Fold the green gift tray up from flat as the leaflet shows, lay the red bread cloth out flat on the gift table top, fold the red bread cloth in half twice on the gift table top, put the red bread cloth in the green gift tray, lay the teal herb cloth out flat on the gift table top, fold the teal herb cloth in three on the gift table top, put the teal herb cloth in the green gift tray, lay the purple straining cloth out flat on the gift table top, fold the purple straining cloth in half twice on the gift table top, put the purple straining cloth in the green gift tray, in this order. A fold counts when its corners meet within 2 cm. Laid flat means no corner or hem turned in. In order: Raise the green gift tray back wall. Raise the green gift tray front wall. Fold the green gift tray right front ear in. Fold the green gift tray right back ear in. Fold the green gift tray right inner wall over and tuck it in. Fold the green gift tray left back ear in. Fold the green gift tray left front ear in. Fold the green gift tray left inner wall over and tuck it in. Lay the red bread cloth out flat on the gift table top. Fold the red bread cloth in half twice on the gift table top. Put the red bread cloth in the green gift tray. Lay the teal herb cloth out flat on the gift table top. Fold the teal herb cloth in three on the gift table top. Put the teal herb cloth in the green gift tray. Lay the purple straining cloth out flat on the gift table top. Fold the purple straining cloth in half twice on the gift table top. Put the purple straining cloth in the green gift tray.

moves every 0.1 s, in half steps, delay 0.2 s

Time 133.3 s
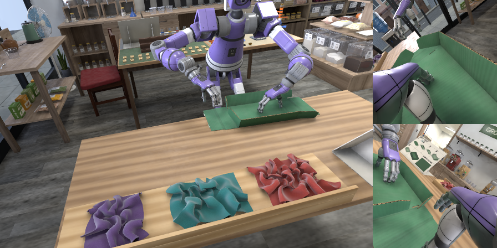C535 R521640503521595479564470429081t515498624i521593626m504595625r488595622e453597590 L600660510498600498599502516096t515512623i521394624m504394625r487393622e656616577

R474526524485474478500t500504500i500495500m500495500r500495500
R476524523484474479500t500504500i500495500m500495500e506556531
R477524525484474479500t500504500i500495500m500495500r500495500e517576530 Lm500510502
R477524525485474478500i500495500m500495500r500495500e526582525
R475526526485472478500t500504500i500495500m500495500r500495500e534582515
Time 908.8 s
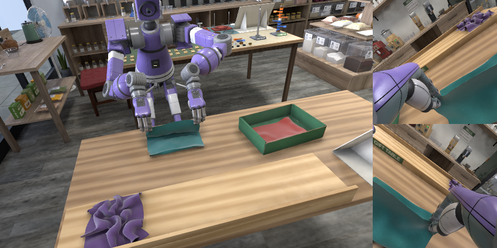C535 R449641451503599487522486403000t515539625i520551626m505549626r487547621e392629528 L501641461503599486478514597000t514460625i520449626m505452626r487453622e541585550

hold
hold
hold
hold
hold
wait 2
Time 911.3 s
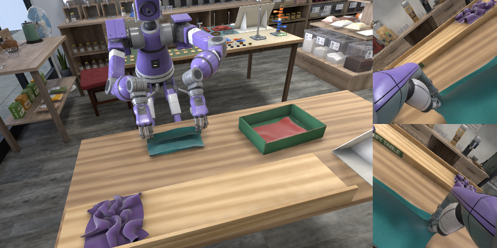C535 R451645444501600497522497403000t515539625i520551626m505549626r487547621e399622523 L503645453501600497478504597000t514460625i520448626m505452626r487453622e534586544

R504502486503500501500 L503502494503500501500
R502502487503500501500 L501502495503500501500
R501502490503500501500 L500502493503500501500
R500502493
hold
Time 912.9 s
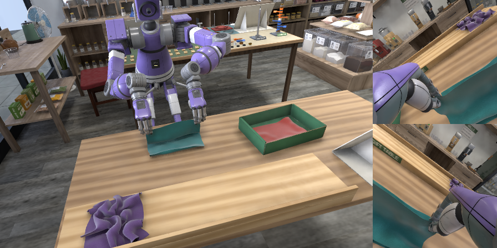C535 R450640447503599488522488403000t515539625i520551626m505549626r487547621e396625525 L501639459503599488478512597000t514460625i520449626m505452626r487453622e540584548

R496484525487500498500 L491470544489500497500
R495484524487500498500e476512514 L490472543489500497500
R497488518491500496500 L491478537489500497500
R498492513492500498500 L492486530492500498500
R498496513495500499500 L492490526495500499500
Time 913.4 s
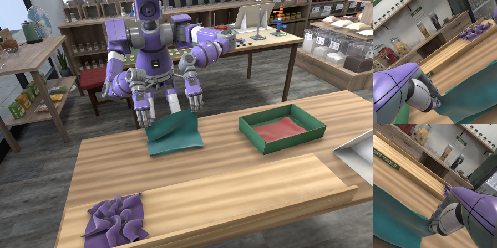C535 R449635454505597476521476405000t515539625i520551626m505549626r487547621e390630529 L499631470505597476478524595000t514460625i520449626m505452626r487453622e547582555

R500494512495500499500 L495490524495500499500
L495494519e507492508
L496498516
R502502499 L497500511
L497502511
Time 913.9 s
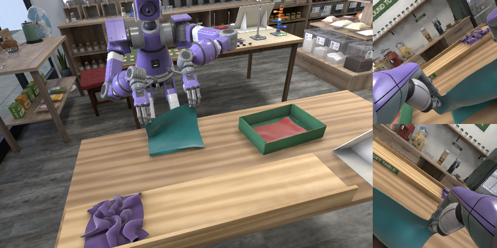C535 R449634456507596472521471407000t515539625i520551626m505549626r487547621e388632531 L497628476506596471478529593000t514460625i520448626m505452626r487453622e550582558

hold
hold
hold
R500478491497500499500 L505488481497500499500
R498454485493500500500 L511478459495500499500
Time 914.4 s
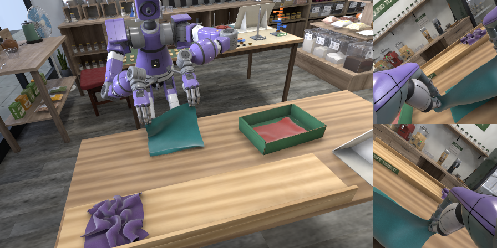C535 R449634456507596472521471407000t515539625i520551626m505549626r487547621e388632531 L496628478506596472478529593000t514460625i520448626m505452626r487453622e550581559

R496446481493500500500 L512474449493500500500
R497444479493500500500 L511472447492502498500
R502446467492500498500 L511460447492502498500e487482485
R507444457491500496500 L512450445492500498500e487476485
R511444450492498498500 L510446446490500499500e483478482
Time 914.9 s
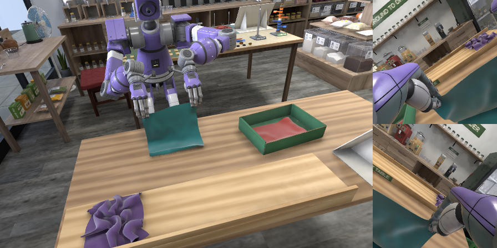C535 R449622451507594467520466408000t515539625i520551626m505548626r487547621e389628527 L499622467508594467479534592000t514460625i520449626m505452626r487453622e548580556

R509446451490500499500 L510448446490500499500
R508454454490500499500 L511456450490500499500
R506466458492500498500 L510464453492500498500
R507472459492500498500 L507470457492500498500
R507472464492500498500 L507472459492500498500
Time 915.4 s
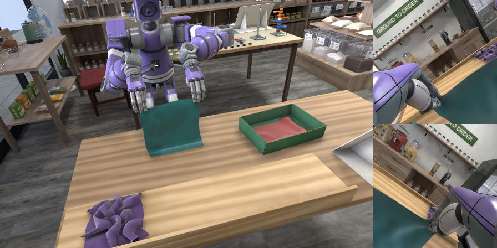C535 R452608438509591460520459411000t515539625i520550626m505548626r487547621e395618520 L502609452509591460480541589000t514460625i520449626m505452626r487453622e543575551

R501478481 L501480478
R496486500 L496486500
R493488508 L493488511
R492490509 L495490515e506488506
R493500511 L495498515
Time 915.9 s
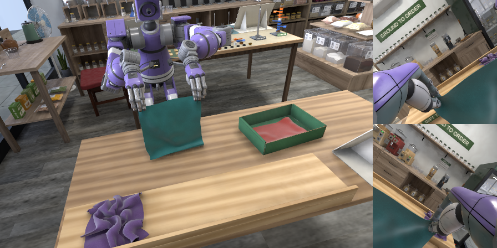C535 R452603433510589456520455413000t515539625i520550626m505548626r487547621e397614518 L502603446510589456480545587000t514460625i520449626m505452626r487453622e540574549

R495510515503500501500 L495508515503500501500
R495516515505500501500 L494516517505500501500
R495514515505500501500 L494514517505500501500
R495514515505500501500 L494514517505500501500
R496516516505500501500 L494514517505500501500
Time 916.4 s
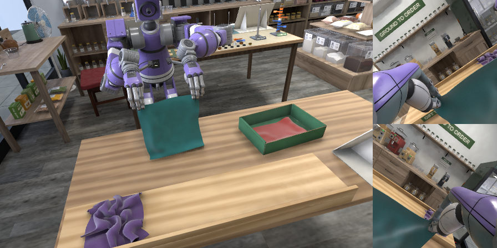C535 R450604436510590458520457412000t515539625i520550626m505548626r487547621e395615519 L501604450509590457480544588000t514460625i520449626m505453626r487453622e541573550

R495520519e484510509 L495518519
R494524522503500501500 L494522522504500500500
R492526523503500501500 L493526525
R492526523504500500500 L493528525503500501500
R492524523504500500500 L495526524503500501500
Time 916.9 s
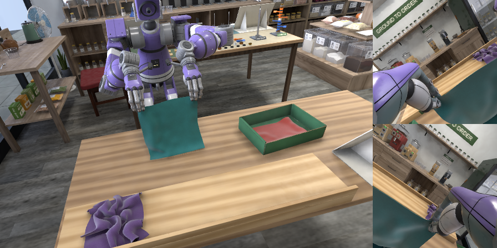C535 R449609441509592461520460411000t515539625i520550626m505548626r487547621e392618521 L499608455509592461480540589000t514460625i520449626m505452626r487453622e543574551

R494524522503500501500 L494526522505500501500
R495524519504500502500 L495524519
R495522519 L496522521503500501500
R498520520503500501500 L498520520503500501500
R498520520504500500500 L498522520503500501500e506502506
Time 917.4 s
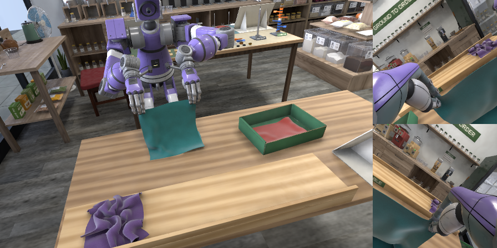C535 R447616448508593464520463409000t515539625i520550626m505548626r487547621e389623524 L497616462508593464479537591000t514460625i520449626m505452626r487453622e545577553

R495522519 L497522518503500501500
R495522519503500501500 L495522519504500500500
R495522519504500502500 L498520520505500501500
R498518520 L498518520
R498520520503500501500 L498518520503500501500
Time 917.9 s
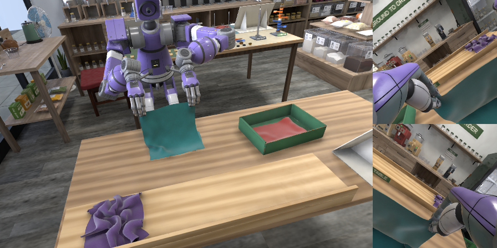C535 R446622453508594467521466408000t515539625i520550626m505548626r487547621e387627528 L496622468508594467479534592000t514460625i520449626m505452626r487453622e546579554

R498520520504500500500 L498520520503500501500
R498520520 L498520520503500501500
R497518518503500501500 L498520520504500500500
R498512513 L498512513
hold
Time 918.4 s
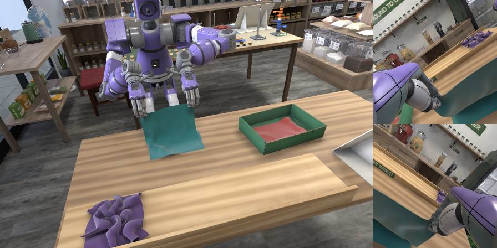C535 R445627458507595469521468407000t515539625i520550626m505548626r487547621e385631531 L496627473507595469479531593000t514460625i520449626m505452626r487453622e548581556

L500502500
hold
hold
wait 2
R499500503 L500500504
R500500504 L499500510
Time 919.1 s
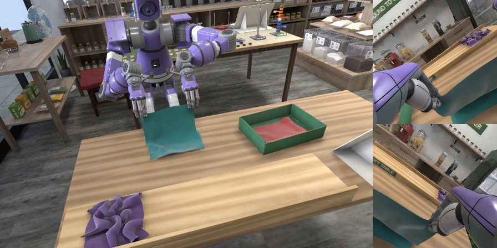C535 R445628460507595470521469407000t515539625i520550626m505548626r487547621e385632532 L496628474507595470479530593000t514460625i520449626m505452626r487453622e548582556

R499500505 L500500512
R500500507 L499500510
R500500507 L499500510
R499500505 L499500510
R498500504
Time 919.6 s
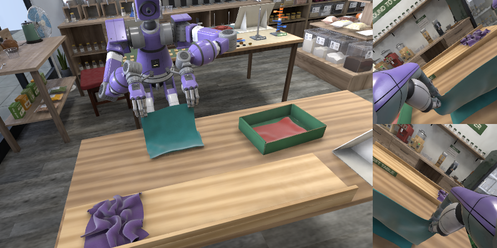C535 R445628461507595470521469407000t515539625i520550626m505548626r487547621e384632532 L495628476507595470479530593000t514460625i520449626m505452626r487453622e549582557

L499500503
hold
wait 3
R501510497503500501500 L501508497501500502500e499496498
R503520494505500501500 L502518496503500501500
R504524491505500501500 L502524496505500501500
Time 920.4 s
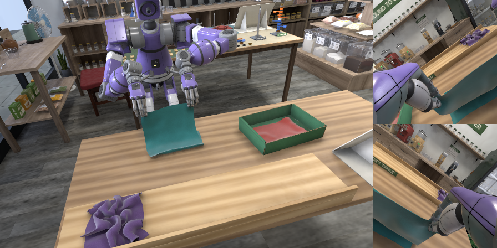C535 R445628462507595470521469407000t515539625i520550626m505548626r487547621e384632533 L495628477507595470479530593000t514460625i520449626m505452626r487453622e549582558

R502522492504500500500 L503524494505500501500
R504522491505500501500 L506522487505500501500
R505522485505500501500 L509520479505500501500
R506520483505500501500 L509518476505500501500
R506518483507500500500 L508518474505500501500
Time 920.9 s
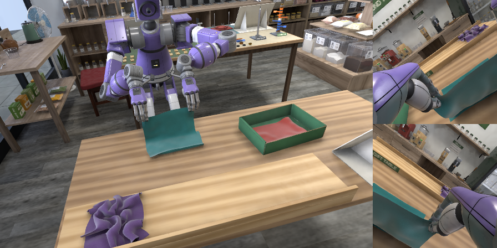C535 R446634460506596474521474406000t515539625i520551626m505548626r487547621e385633533 L496634476506596474478526594000t514460625i520449626m505452626r487453622e548584557

R505514481507500500500 L508514474508500502500
R506512478506500503500 L507512475508500502500
R508512477508500502500 L507510475508500502500
R508510477508500502500 L508512474506500503500e488496486
R505510476507500500500 L508510474505500501500
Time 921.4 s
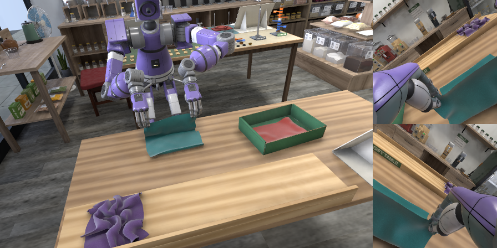C535 R447638455504598480521480404000t515539625i520551626m505548626r487547621e389631530 L498638469504598481478520596000t514460625i520449626m505452626r487453622e545585554

R507510475505500501500 L507510475507500500500
R508510474508500502500 L507512475508500502500
R507512473508500502500 L508514474508500502500
R507512473508500502500 L508512474508500502500
R507512473508500502500 L506512474510500501500
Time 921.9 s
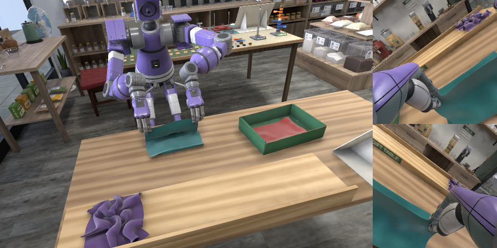C535 R449641449503599488522488403000t515539625i520551626m505548626r487547621e394627526 L500641463503599488478512597000t514460625i520449626m505452626r487453622e541585550

R507512473508500502500 L506512474510500501500
R506514474508500502500 L505512476508500502500
R504510479507500500500 L504508484505500501500
R504506486504500500500 L503506489504500500500
R501506490503500501500 L502506492504500502500
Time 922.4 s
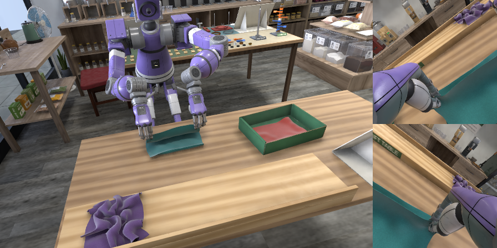C535 R451645442500600496522496402000t515539625i520551626m505548626r487547621e400621522 L501645456501600497477503597000t514460625i520449626m505452626r487453622e536586545

R500504491503500501500 L502506492504500502500
R501502495503500501500
hold
hold
hold
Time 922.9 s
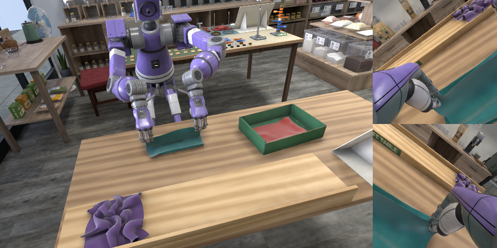C535 R452646439500600500522500402000t515539625i520551626m505548626r487547621e403618520 L502646454500600500478500597000t514460625i520448626m505452626r487453622e533587544

R496490514495500499500e481508506 L498490513495500499500e514488508
R494480526490500499500 L496478525489500497500
R493474532489500497500 L496472532487500498500
R495476531489500497500 L496478532489500497500
R495476528489500497500 L494476529489500497500
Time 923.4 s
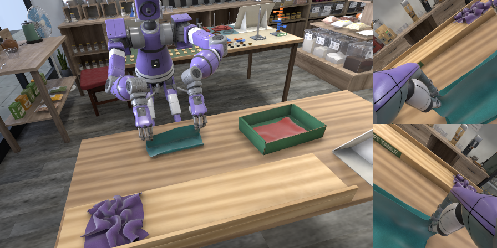C535 R451644442501600496522496402000t515539625i520551626m505548626r487547621e399620522 L501644456501600496478504597000t514460625i520449626m505452626r487453622e536584546

R496476530489500497500 L494474529489500497500
R494472533487500498500 L497470534487500498500
R495468535486500496500 L497470539487500498500
R496468537486500496500 L498468540486500496500e527486526
R497472534489500497500 L498472536488500495500
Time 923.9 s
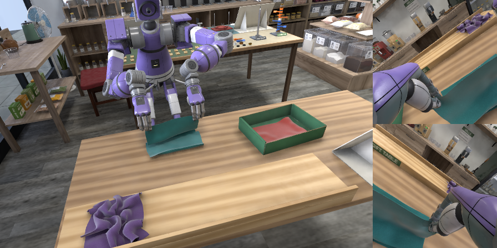C535 R450638449503599486522486403000t515539625i520551626m505548626r487547621e393626526 L500638464503599486478514596000t514460625i520449626m505452626r487453622e544583552

R499480526492500498500 L497480527492500498500
R498488517495500499500 L499488519496500500500
R498490513496500500500 L501490513497500499500
R498490513496500500500 L498492513496502498500
R499492514496500500500 L498492513495500499500
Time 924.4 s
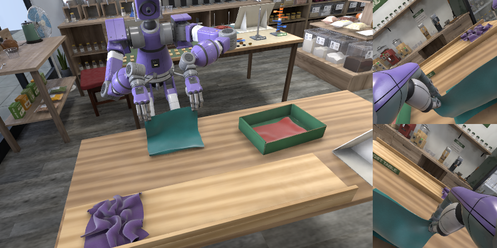C535 R449630457506597476521475405000t515539625i520551626m505548626r487547621e389630530 L499631472505597475478525594000t514460625i520449626m505453626r487453622e549581557

R499492514497500499500 L499492514
L500494509
hold
R500500500
hold
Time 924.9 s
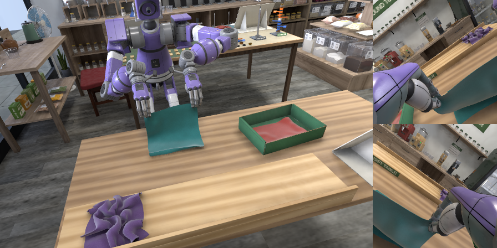C535 R449628460507596472521471406000t515539625i520551626m505548626r487547621e388631531 L499628476506596472478529593000t514460625i520449626m505453626r487453622e551581559

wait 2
R496500500497500499500 L496500500499502498500
R491500500 L490500503497502499500
R488500500 L489500504
R488500500 L489500504
R490500499498500501500 L489500504
